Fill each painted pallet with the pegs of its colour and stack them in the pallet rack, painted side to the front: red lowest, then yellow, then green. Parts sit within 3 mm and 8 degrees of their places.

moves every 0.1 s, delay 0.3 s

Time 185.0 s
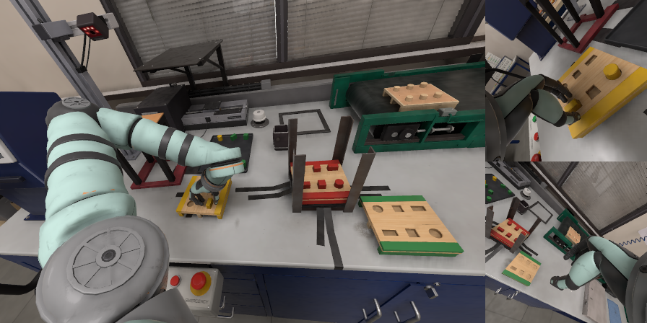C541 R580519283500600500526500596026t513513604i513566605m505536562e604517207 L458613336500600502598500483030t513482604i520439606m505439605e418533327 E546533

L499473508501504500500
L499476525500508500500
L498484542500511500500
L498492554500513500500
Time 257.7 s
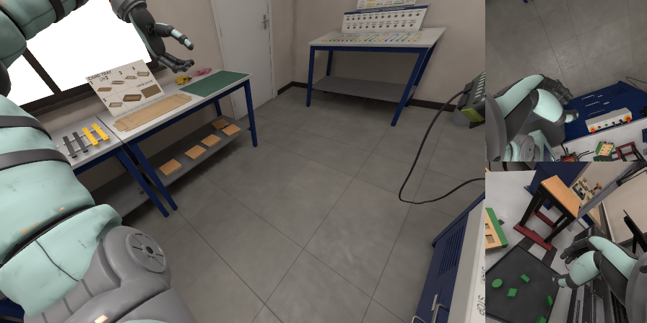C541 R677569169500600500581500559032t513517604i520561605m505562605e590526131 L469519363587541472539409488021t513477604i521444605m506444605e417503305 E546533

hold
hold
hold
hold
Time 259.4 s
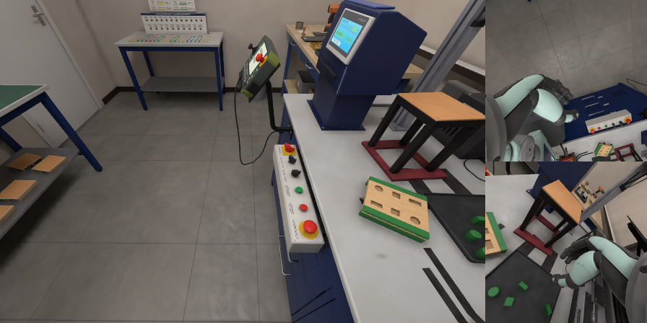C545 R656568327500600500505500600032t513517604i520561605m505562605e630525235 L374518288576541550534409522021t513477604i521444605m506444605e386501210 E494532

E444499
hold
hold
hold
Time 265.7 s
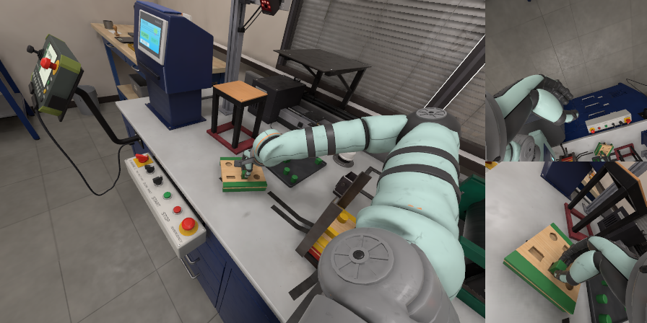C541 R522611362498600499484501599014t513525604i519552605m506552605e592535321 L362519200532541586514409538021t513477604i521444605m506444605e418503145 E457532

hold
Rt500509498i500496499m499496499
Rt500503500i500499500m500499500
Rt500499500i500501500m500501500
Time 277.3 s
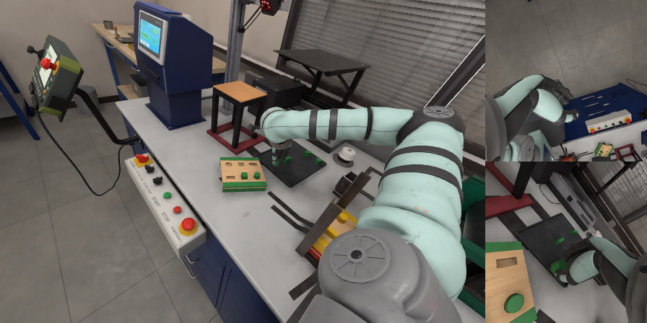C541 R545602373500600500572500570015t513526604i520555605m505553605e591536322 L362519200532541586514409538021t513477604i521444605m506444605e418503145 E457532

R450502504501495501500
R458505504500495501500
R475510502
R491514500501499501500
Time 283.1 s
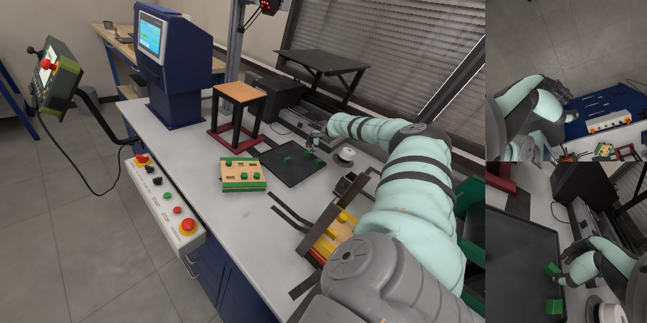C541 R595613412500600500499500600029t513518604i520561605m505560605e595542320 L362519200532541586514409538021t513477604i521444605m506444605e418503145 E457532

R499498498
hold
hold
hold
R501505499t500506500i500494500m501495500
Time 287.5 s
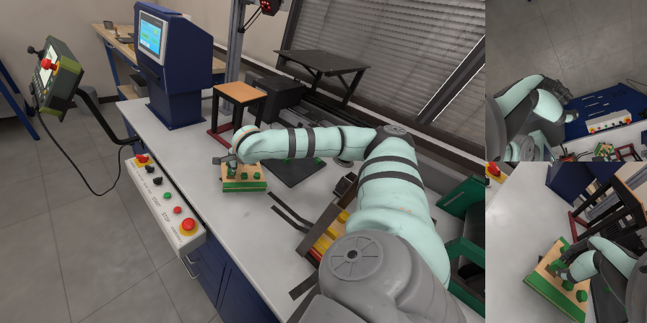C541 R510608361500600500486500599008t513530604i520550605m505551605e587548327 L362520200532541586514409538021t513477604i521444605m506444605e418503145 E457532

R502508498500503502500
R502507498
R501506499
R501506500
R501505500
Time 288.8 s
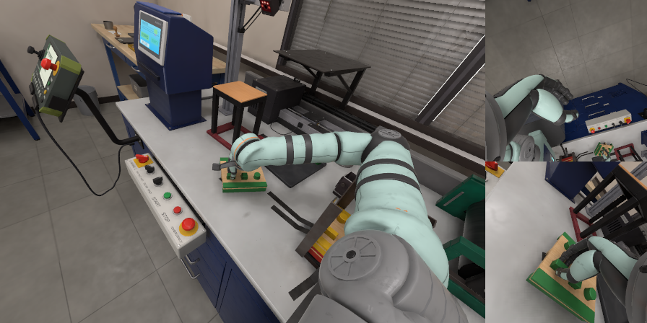C541 R510613360498600500488500599009t513530604i520550605m505551605e587551327 L362520200532541586514409538021t513477604i521444605m506444605e418503145 E457532

Rt500499500i500502500m500502500
Rt500498500i500502500m500502500
Rt500494500i500506500m500505500
Rt500494500
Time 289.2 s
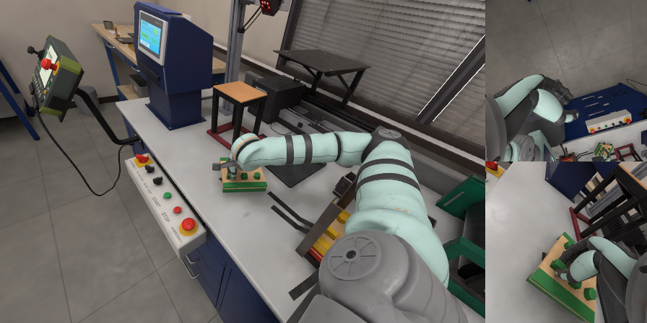C541 R510613360498600500488500599012t513528604i520552605m505553605e587551327 L362520200532541586514409538021t513477604i521444605m506444605e418503145 E457532

Rt500495500
Rt500497500
R501497499
R501487499
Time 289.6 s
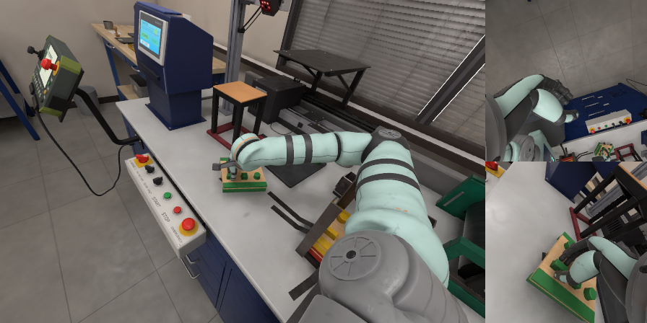C541 R510613360498600500488500599021t513523604i520557605m505557605e587551327 L362520200532541586514409538021t513477604i521444605m506444605e418503145 E457532

R503476501500499500500
R513474508500496500500
R526478516500493500500
R540487524500492500500
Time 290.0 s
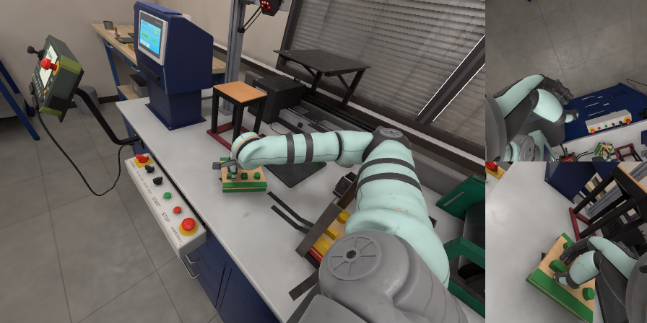C541 R510611360498600500488500599025t512521604i520558605m505558605e587550327 L362520200532541586514409538021t513477604i521444605m506444605e418503145 E457532

R548495530500491500500
R551498532500490500500
R551499532500490500500
R551499532500490500500
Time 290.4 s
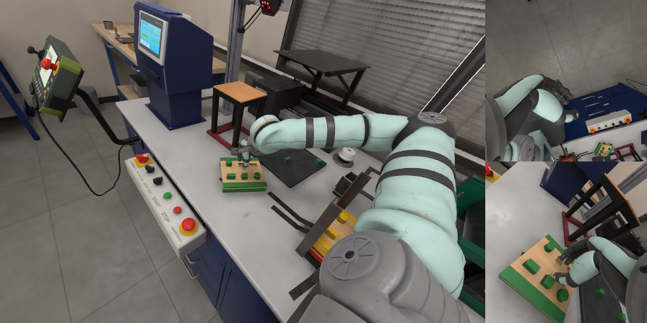C541 R521602367499600500479500598025t513521604i520558605m505558605e594534320 L362520200532540586514409538021t513477604i521444605m506444605e418503145 E457532

R550498532500490500500
R551497533501490500500
R550500532501490499500
R540509525501491499500
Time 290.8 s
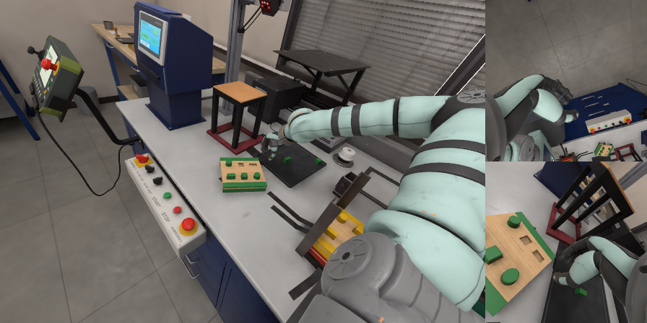C541 R543603381499600499465501594025t512521604i520558605m505558605e595522312 L362520200532540586514409538021t513477604i521444605m506444605e418503145 E457532

R528518517501493500500
R515522508501495499500
R505521502
R501512499
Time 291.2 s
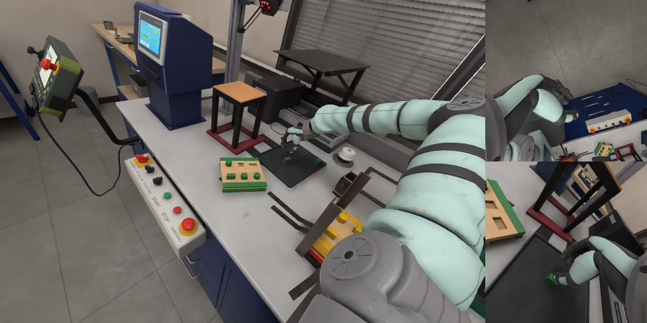C541 R564604395499600499452500588025t512521604i520558605m505558605e597527313 L362519200532540586514409538021t513477604i521444605m506444605e418503145 E457532

hold
hold
hold
hold
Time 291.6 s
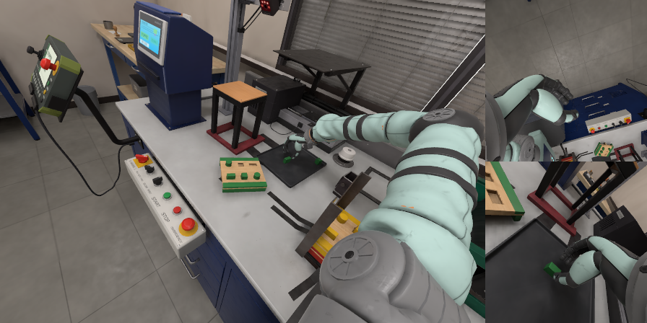C541 R568613397500600500448500585025t512521604i520558605m505558605e596533316 L362519200532541586514409538021t513477604i521444605m506444605e418503145 E457532

R500499499
R501502499t500505500i500495500m500495500
R501508499m500491500
R501511499i500495500m500496500
R501509499t500503500i500495500m500496500
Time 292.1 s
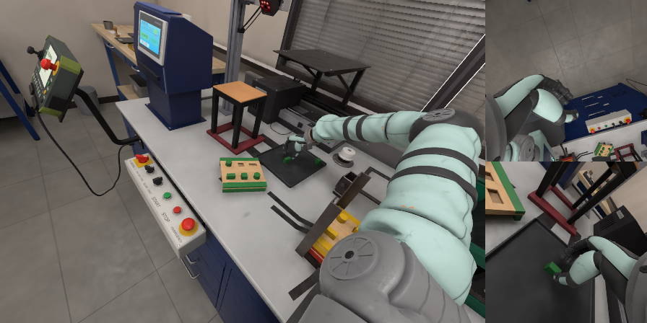C541 R568613397500600500448500586025t512521604i520558605m505558605e596533317 L362520200532541586514409538021t513477604i521444605m506444605e418503145 E457532

R501505499t500503500i500495500m500497500
Rt500503500
R500499499t500501500i499499500m500500499
Rt501506498i499497499m500498499
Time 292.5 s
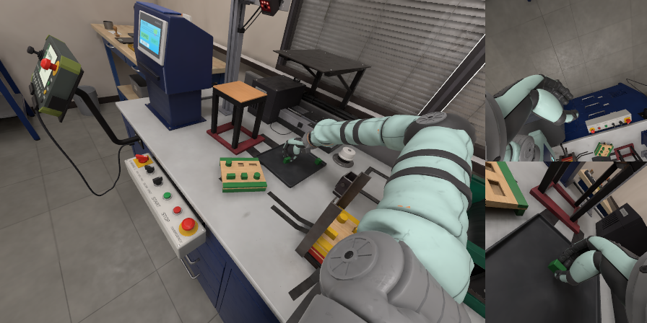C541 R568617397500600500448500585014t513526604i520552605m505552605e596535318 L362520200532541586514409538021t513477604i521444605m506444605e418503145 E457532

R500492499t501511496i499495498m500496498
R501480499t501512496i499494498m500495498
R498469498500502501500i499493498m499494498
R493461495500504500500
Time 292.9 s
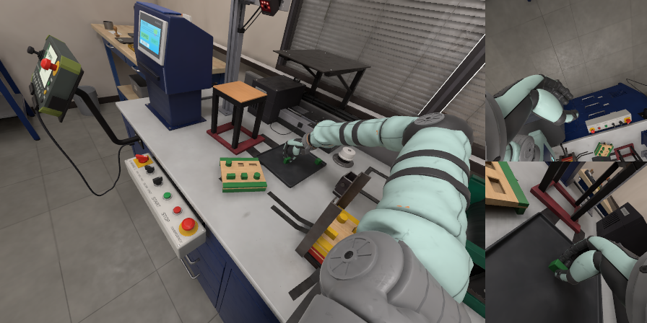C541 R568618397500600500448500586011t513527604i520550606m505550605e596535318 L362520200532541586514409538021t513477604i521444605m506444605e418503145 E457532

R480467489499507500500
R461484480499512500500
R449495475500514500500
R445498475500515500500
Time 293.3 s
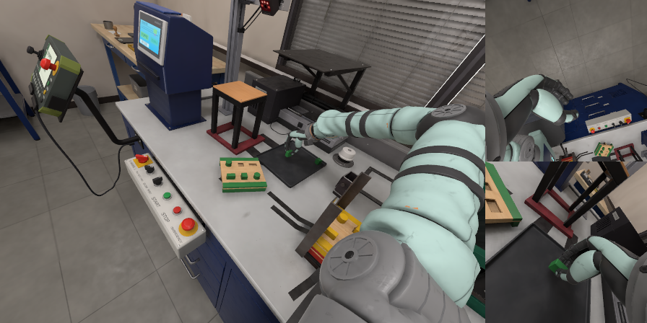C541 R567606396500600500451500587008t513528604i520549605m505549605e597528314 L362519200532541586514409538021t513477604i521444605m506444605e418503145 E457532

R448499477500515501500
R453500479501514501500
R465506483501511501500
R482513491500506501500
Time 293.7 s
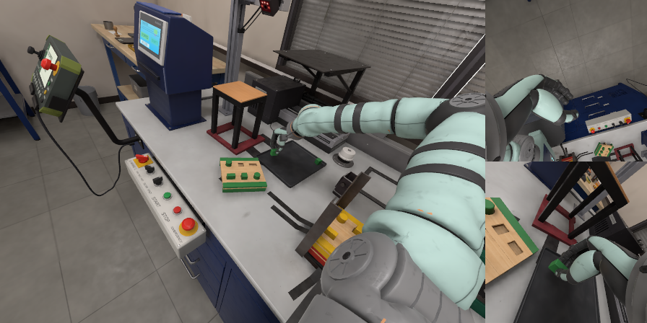C541 R546603387501600499469501595008t513528604i520549605m505549605e596526314 L362520200532541586514409538021t513477604i521444605m506444605e418503145 E457532

R495513497500503501500e496512507
R500506499e496504504
R501500499500500500500
hold
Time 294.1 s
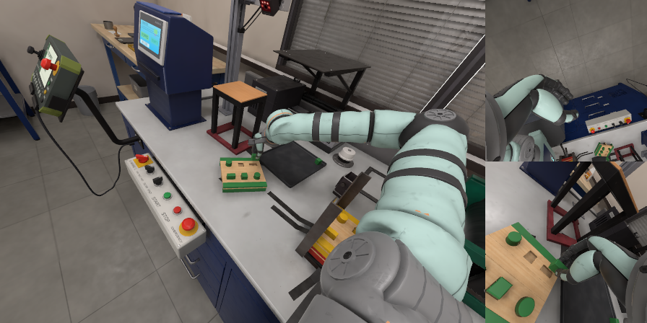C541 R531606380500600500484500599008t513528604i520549605m505549605e594535320 L362520200532541586514409538021t513477604i521444605m506444605e418503145 E457532

R501499499
hold
hold
R501503500
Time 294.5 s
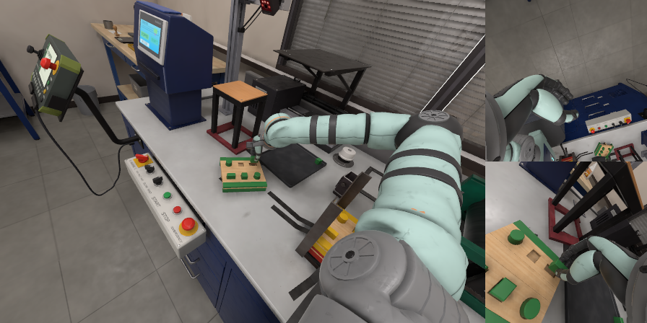C541 R530607380500600500485500599008t513528604i520549605m505549605e593536320 L362519200532541586514409538021t513477604i521444605m506444605e418503145 E457532

R501507500
R501507499
R501506499
R501505499
R501505499
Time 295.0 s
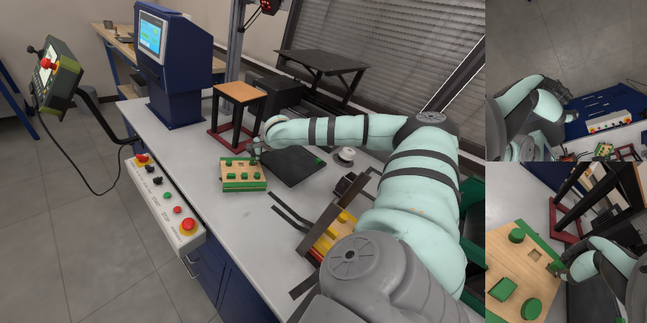C541 R530609380500600500485500599008t513528604i520549605m505549605e593537321 L362519200532541586514409538021t513477604i521444605m506444605e418503145 E457532

hold
hold
hold
hold
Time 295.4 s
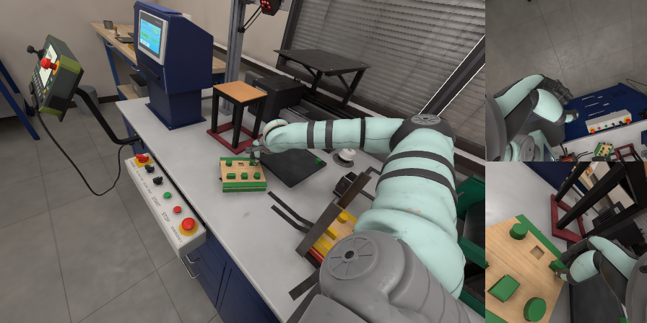C541 R531612380500600500485500599008t513528604i520549605m505549605e593538321 L362519200532541586514409538021t513477604i521444605m506444605e418503145 E457532

hold
R500498499
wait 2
Rt500508498i499495498m500496498
Rt500503499i500498499m500499499
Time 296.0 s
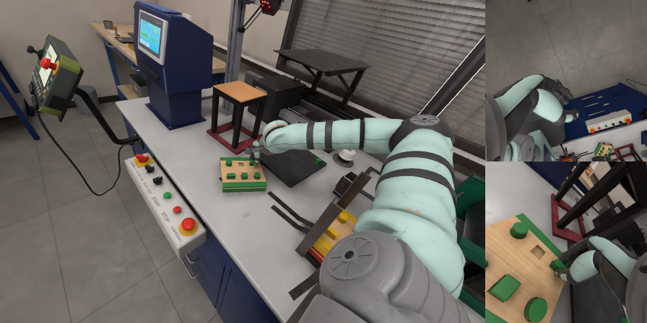C541 R531613380500600500485500599008t513528604i520549605m505549605e593539321 L362519200532541586514409538021t513477604i521444605m506444605e418503145 E457532

Rt500499500i500501500m500501500
Rt500499500i500502500m500501500
Rt500499500i500502500m500502500
Rt500498500i500503500m500503500
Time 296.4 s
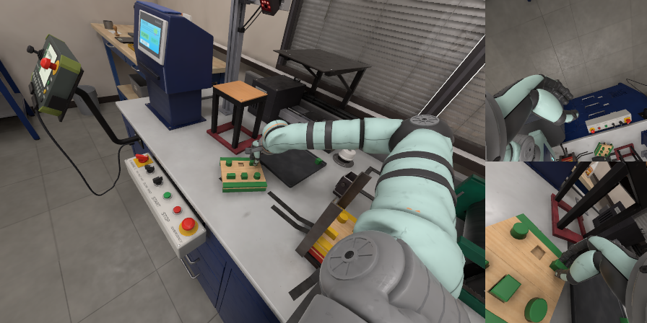C541 R530613380500600500485500599009t512527604i520549605m505549605e593539321 L362519200532541586514409538021t513477604i521444605m506444605e418503145 E457532

Rt500494500i500507500m500506500
Rt500491500i500510500m500509500
Rt500493500
hold
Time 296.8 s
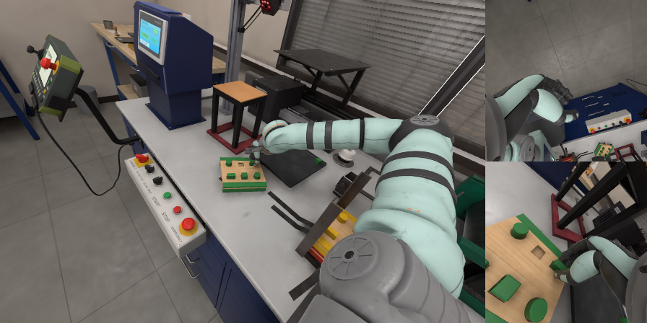C541 R530613380500600500485500599014t512526604i520552605m505552605e593539321 L362519200532541586514409538021t513477604i521444605m506444605e418503145 E457532

Rm500502500
hold
R501497499
R501487499500501500500
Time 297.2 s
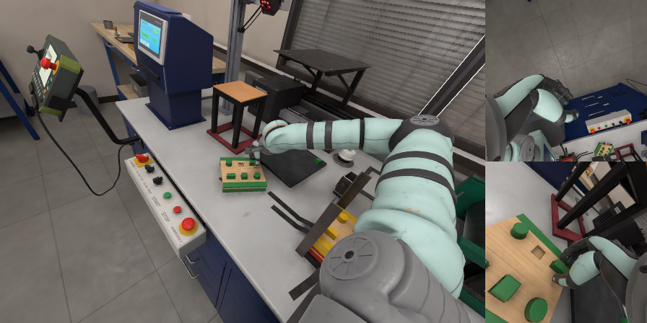C541 R530613380500600500485500599031t512517604i520562605m505561605e593539321 L362519200532541586514409538021t513477604i521444605m506444605e418503145 E457532

R502477500500504500500
R513475502500510500500
R526477506500516500500
R540485511500521500500
R551495514500523500500
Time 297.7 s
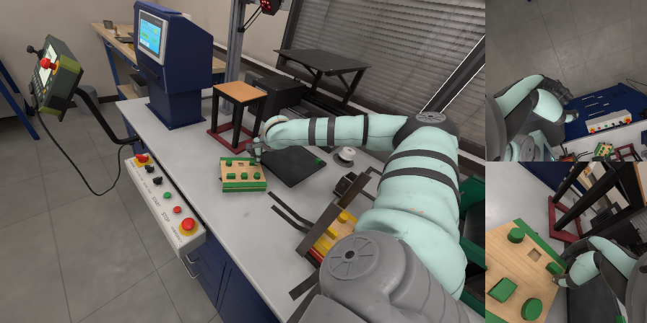C541 R531608380500600500488500599032t512517604i520562605m505561605e593536320 L362519200532541586514409538021t513477604i521444605m506444605e418503145 E457532

R555499515500524500500
R556499515500524499500
R556499515500524499500
R556499515500524499500
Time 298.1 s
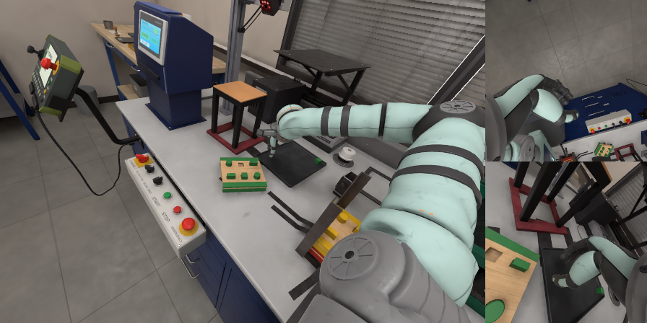C541 R547602385499600500517500598032t512517604i520562605m505561605e595528316 L362519200532540586514409538021t513477604i521444605m506444605e418503145 E457532

R556498515500525499500
R557499514500525499500
R556500514500525499500
R553502514501525499500
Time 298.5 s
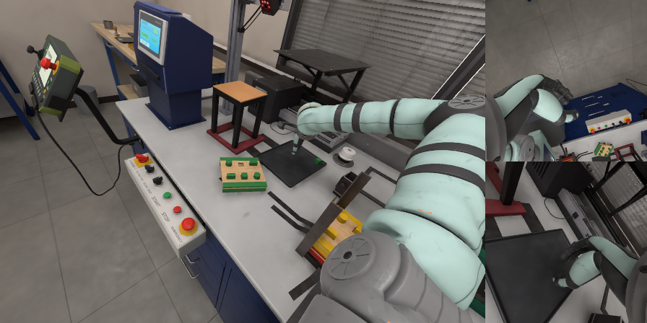C541 R572602391499600500552500586032t512517604i520562605m505561605e596526314 L362519200532540586514409538021t513477604i521444605m506444605e418503145 E457532

R542510511501520499500
R529519507500515499500
R515523503500509499500
R505522500500504499500
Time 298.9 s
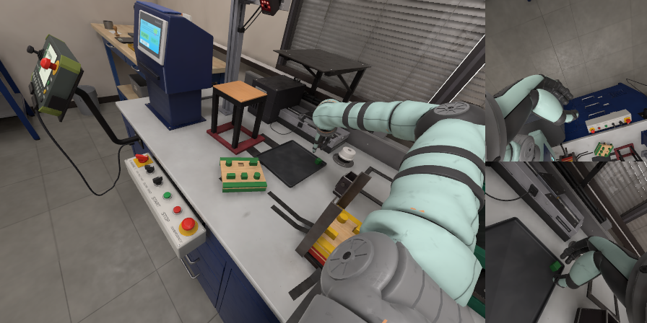C541 R596602398499600500580501560032t512517604i520562605m505561605e596530316 L362519200532540586514409538021t513477604i521444605m506444605e418503145 E457532

R501513499
R500503499501501500500
hold
hold
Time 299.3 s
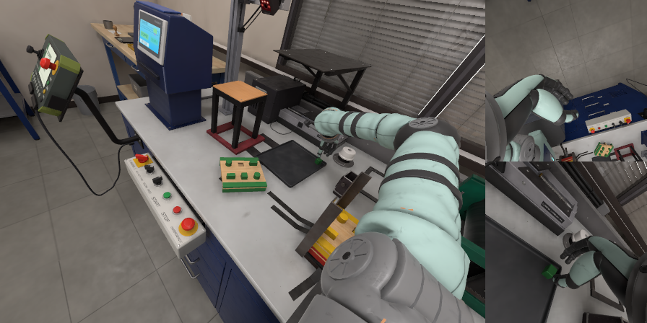C541 R604611400500600499589500547032t512517604i520562605m505561605e595540320 L362519200532541586514409538021t513477604i521444605m506444605e418503145 E457532

R500504499500498500500t501503500i500497500m500498500
R500509499500497500500t501505500i500495500m500492500
R500509500i500495500m500493501
R501507499t500504500i500495500
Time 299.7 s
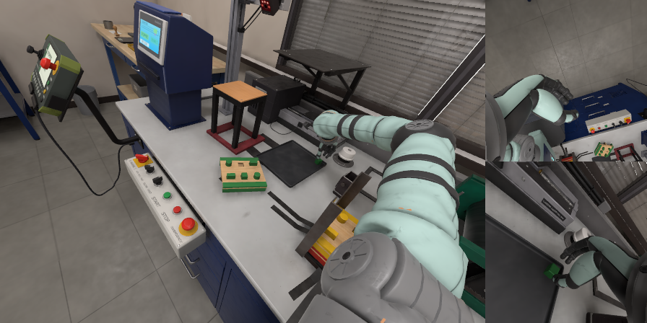C541 R604613400500600500589500546032t512517604i520562605m505561605e595540320 L362519200532541586514409538021t513477604i521444605m506444605e418503145 E457532

R501504499i500495500m500496500
R500500499t500503501i500496500
Rt500503501
R500496499t500501499
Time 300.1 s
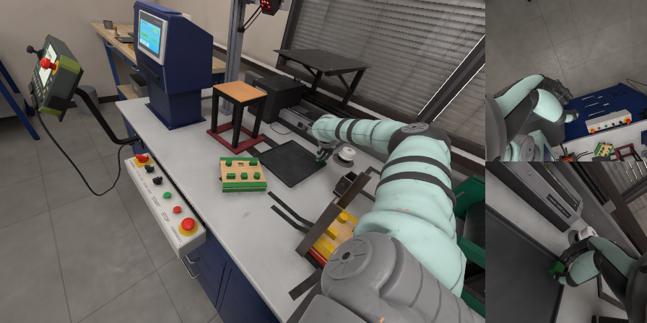C541 R604617400500600500588500548021t513522604i520556605m505555606e594542321 L362519200532541586514409538021t513477604i521444605m506444605e418503145 E457532

R501485499500499500500t500506498i499496499m500496499
R499473499500498500500t501511496i499494498m500494497
R492464496500493500500t501512497i499494498
R481463493500487500500
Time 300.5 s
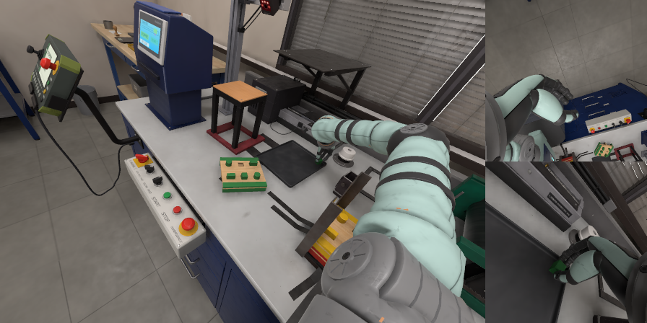C541 R604617400500600500588500548017t513523605i520553606m505553606e594543321 L362519200532541586514409538021t513477604i521444605m506444605e418503145 E457532

R463476489500482500500t501513496i499493498m500494498
R447491485500479500500
R440497483499478500500
R439499482499477501500
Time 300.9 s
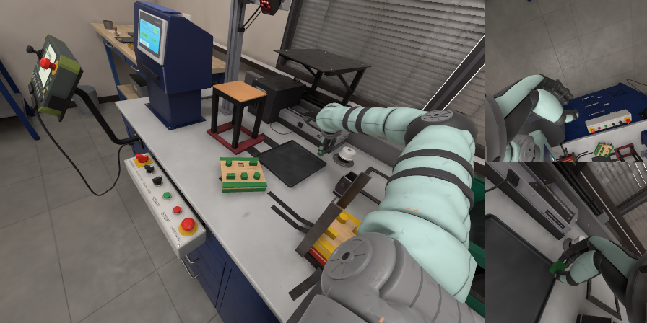C541 R600604399500600500582500557015t513524604i520552605m505551605e596532317 L362519200532541586514409538021t513477604i521444605m506444605e418503145 E457532

R439499483500477501500
R439499483500477501500
R439499482499477501500
R438499482499477501500
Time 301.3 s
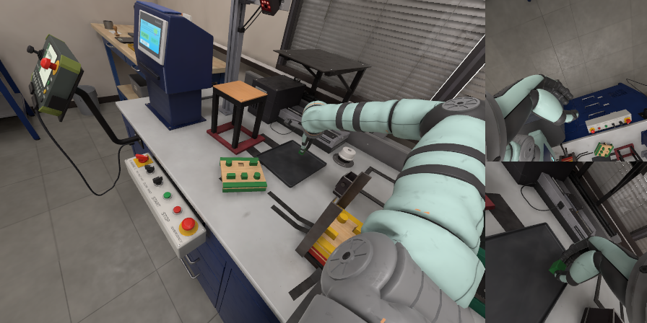C541 R575602393501600500559499581014t513525604i520552605m505552605e596527314 L362519200532541586514409538021t513477604i521444605m506444605e418503145 E457532

R438499483500476501500
R439499483500476501500
R443500484500477501500e488523516
R449503485500479501500
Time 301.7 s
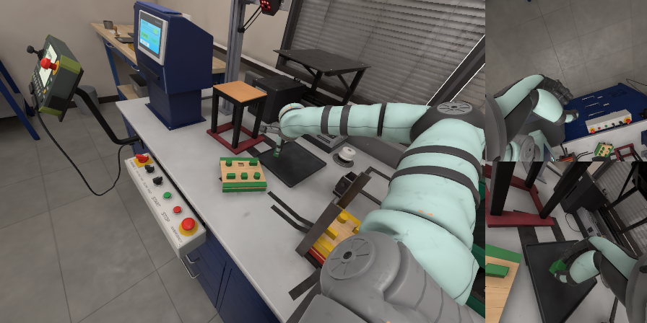C541 R548602386501600500528500596014t513525604i520552605m505552605e595531317 L362519200532541586514409538021t513477604i521444605m506444605e418503145 E457532

R467509490500485501500
R486515495499491501500
R497511498
hold
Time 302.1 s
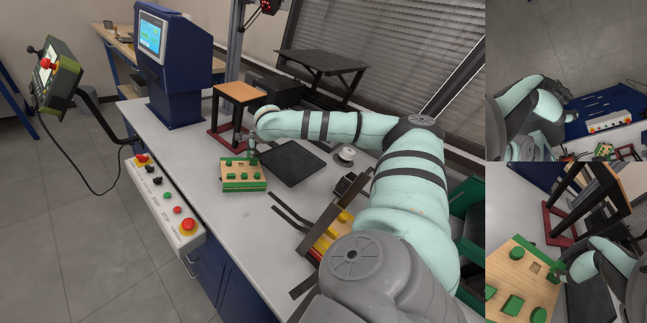C541 R523603379501600500494500600014t513525604i520552605m506552605e590541324 L362519200532541586514409538021t513477604i521444605m506444605e418503145 E457532

hold
hold
R501503500500498501500
R502507500501497501500
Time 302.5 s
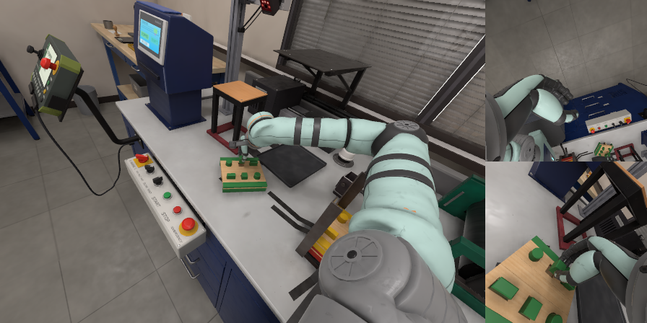C541 R519607378500600500486500599014t513525604i520552605m506552605e589544325 L362519200532541586514409538021t513477604i521444605m506444605e418503145 E457532

R502507500
R501505500
R501505499
R501505499
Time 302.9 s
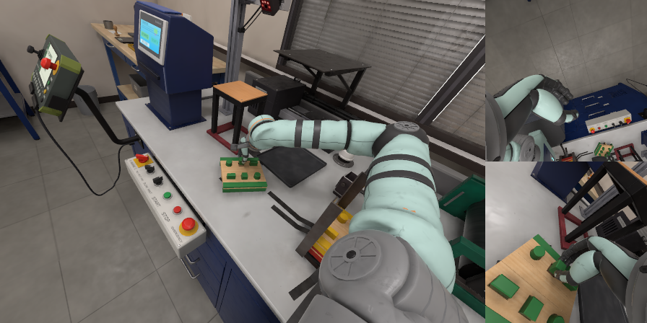C541 R519610378499600500483500599014t513525604i520552605m506552605e589545325 L362519200532541586514409538021t513477604i521444605m506444605e418503145 E457532

hold
hold
hold
Rt501506499i499497499m500496499 Lt500506500i499494500m500494500
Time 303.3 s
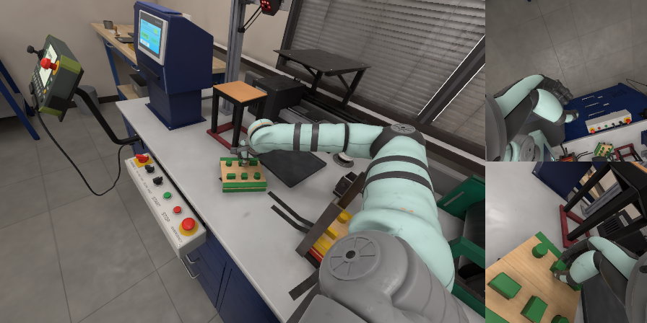C541 R519612378499600500483500599014t513525604i520552605m506552605e589546325 L362519200532541586514409538021t513477604i521444605m506444605e418503145 E457532

Rt499500500i500499500m500499500 Lt500511500i499489500m500489500
Rt500499500i500501500m500501500
Rt500499500i500502500m500502500 Li500495500
Rt500499500i500503500m500503500
Rt500498500i500503500m500503500
